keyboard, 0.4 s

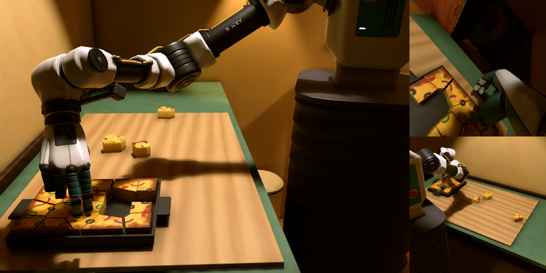R -213 343 577, -1 100 1, 34 1 -94, 45, tips 15 17 125, 23 77 125, 6 77 125, -10 40 66, -22 39 58. Base. Camera 439, 0 36 93, 100 -1 0

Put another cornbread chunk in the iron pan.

> d79 w3 q26 x1
